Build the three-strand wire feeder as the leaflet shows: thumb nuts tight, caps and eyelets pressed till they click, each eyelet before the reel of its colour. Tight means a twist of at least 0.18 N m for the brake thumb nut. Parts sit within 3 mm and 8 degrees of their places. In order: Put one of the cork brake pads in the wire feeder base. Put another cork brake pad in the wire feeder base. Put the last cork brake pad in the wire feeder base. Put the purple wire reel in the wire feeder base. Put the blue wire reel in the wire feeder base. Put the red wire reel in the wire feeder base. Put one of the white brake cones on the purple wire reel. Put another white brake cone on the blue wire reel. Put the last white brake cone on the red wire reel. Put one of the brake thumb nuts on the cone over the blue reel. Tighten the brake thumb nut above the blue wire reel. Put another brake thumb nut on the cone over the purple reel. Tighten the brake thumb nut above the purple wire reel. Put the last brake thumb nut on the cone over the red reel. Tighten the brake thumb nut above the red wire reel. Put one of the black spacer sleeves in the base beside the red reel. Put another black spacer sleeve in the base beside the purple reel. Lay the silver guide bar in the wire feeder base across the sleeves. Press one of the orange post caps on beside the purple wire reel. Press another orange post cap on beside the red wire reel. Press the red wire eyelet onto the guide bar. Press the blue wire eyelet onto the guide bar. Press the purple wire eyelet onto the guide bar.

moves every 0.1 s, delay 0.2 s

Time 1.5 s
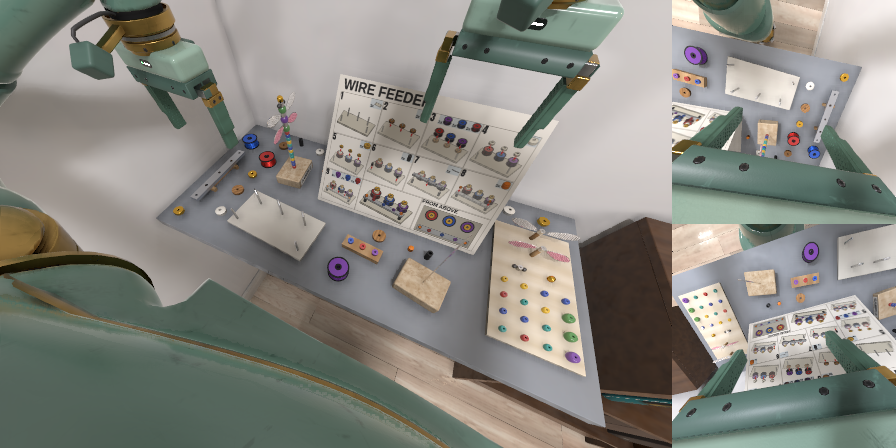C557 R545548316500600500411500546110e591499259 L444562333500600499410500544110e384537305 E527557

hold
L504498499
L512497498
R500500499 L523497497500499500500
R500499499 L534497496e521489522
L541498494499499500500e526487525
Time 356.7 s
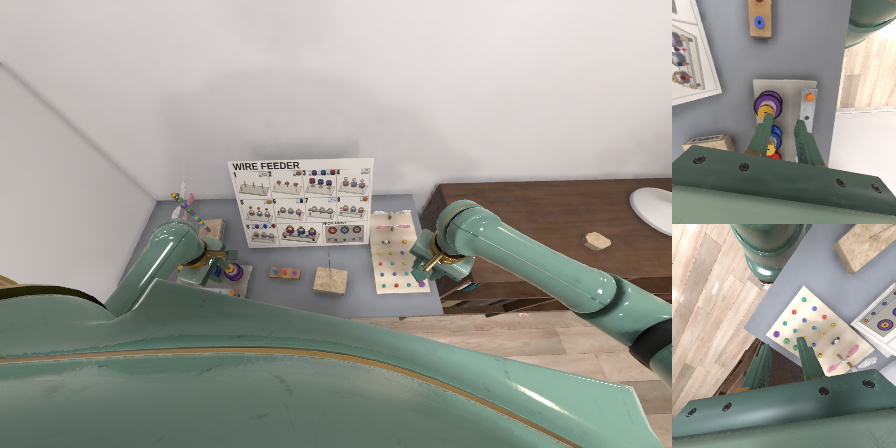C559 R555636295501600500421500561036e613584252 L422658301500600501473501404030e399600231 E512559

L548512510500513499500
L546516508500513500500
L544518507500512500500
L536518506500511499500
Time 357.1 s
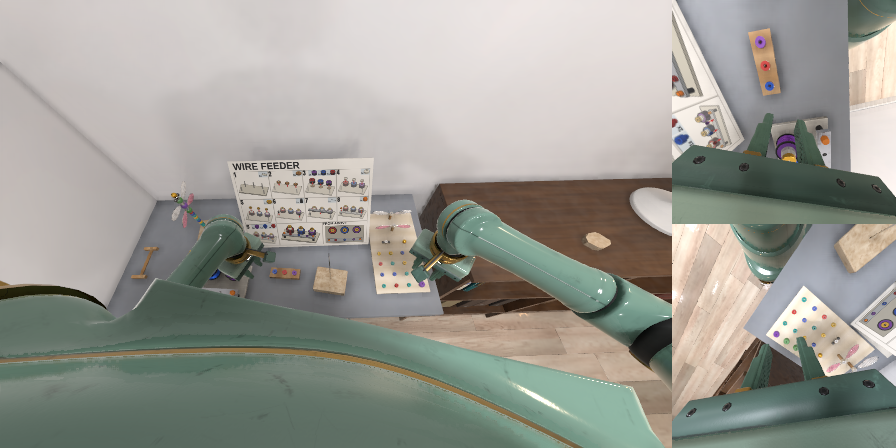C559 R555636295501600500421500561036e613584252 L444662306500600500455500411030e408607240 E512559

L528518505500509499500
L516516503500507499500
L507512501
L502506500501502500500
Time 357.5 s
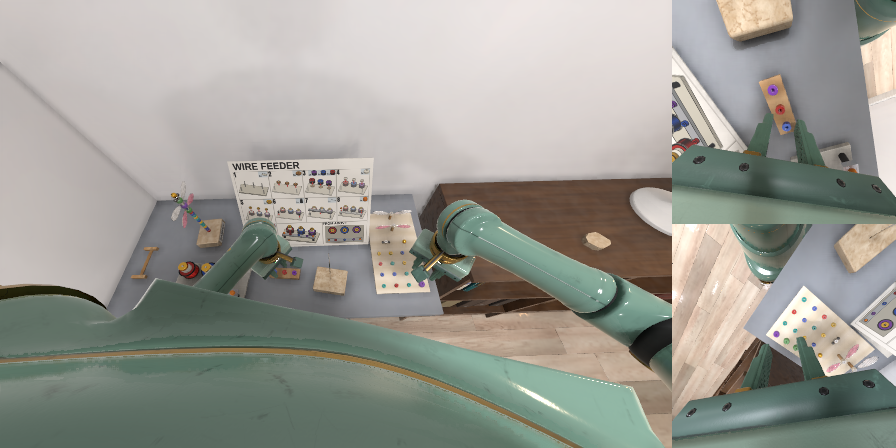C559 R555636295501600500421500561036e613584252 L458670308500600500442500418030e418611247 E512559

hold
hold
hold
L500504500
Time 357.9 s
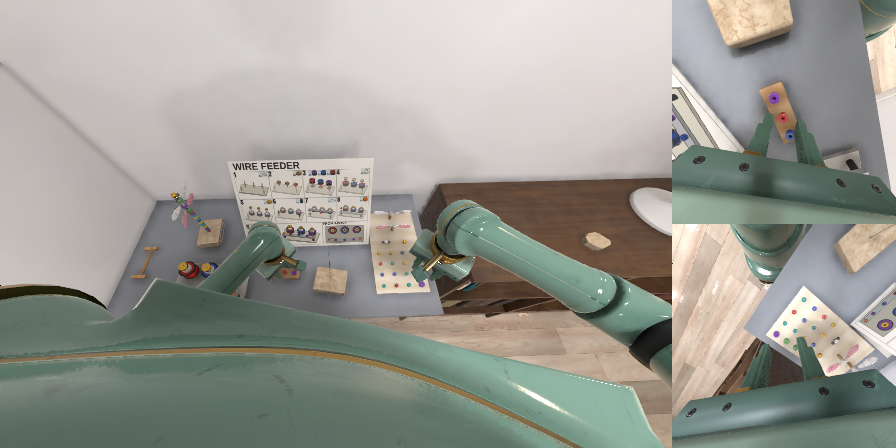C559 R555636295501600500421500561036e613584252 L460673308500600500440500420030e419611248 E512559

L501508500
L501507500
L501505500
L500503500
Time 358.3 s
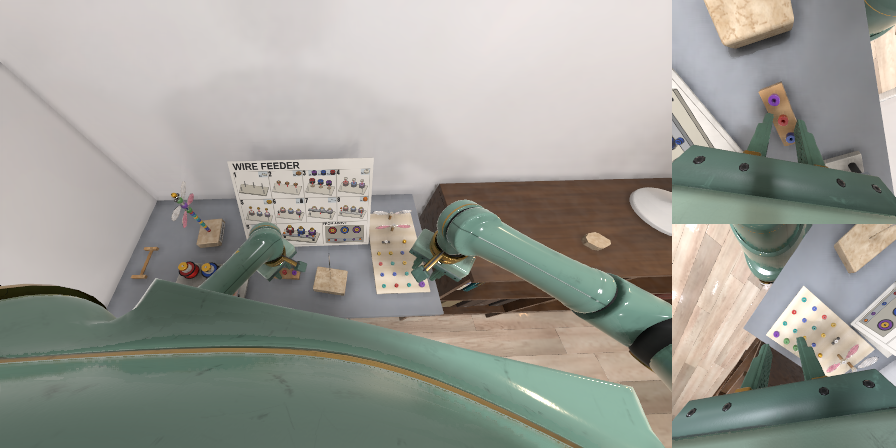C559 R555636295501600500421500561036e613584252 L460675308500600500440500420030e419611248 E512559

L500502500
hold
hold
L500499499500500500469
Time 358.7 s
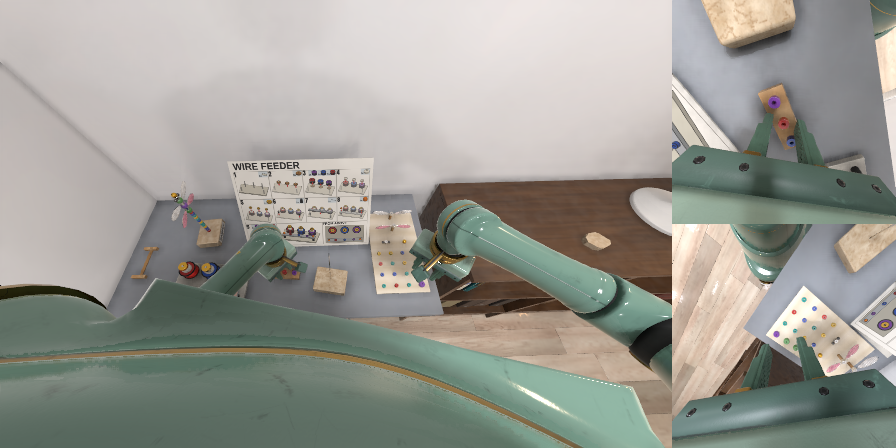C559 R555636295501600500421500561036e613584252 L460677308500600500440500420030e419611249 E512559

hold
hold
hold
hold
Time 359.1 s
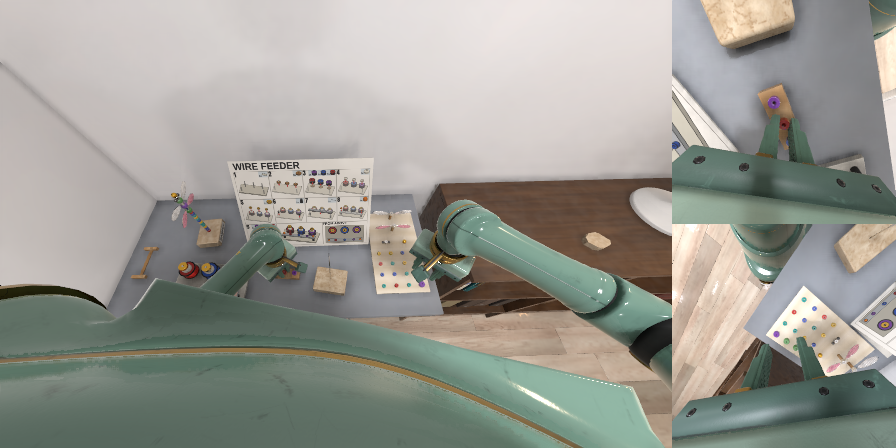C559 R555636295501600500421500561036e613584252 L460676308500600500440500420013e419611249 E512559

L500500500
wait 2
L500493500
L499487500
L495483499
L490482497
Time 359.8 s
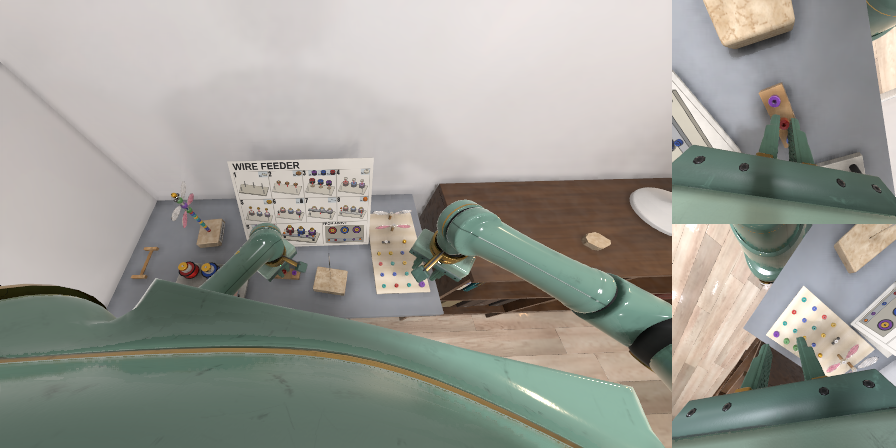C559 R555636295501600500421500561036e613584252 L460674308500600500440501420013e419611248 E512559

L478481494
L465481492
L457482490
L454484489
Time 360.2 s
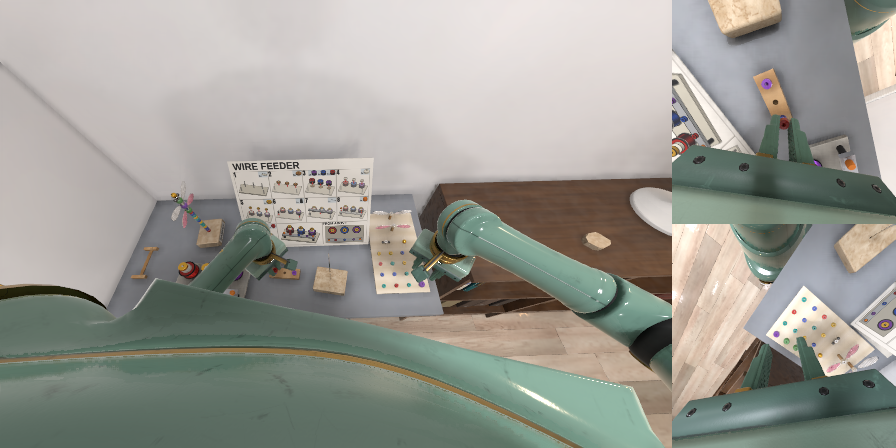C559 R555636295500600500421500561036e613584252 L453666306500600501440501420013e415610245 E512559

L453488489499500500500
L452493490
L451497489
L450500487
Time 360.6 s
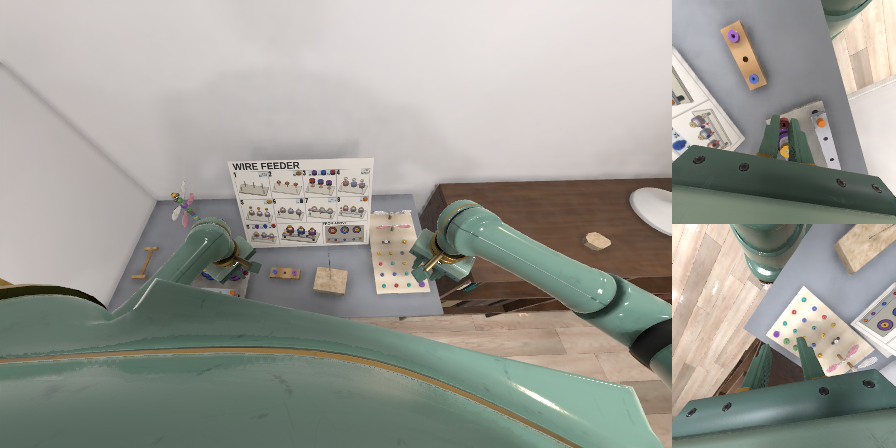C559 R555636295500600500421500561036e613584252 L433660302501600500440501420013e401603238 E512559

L449502487
L450503487
L452504488
L455506488
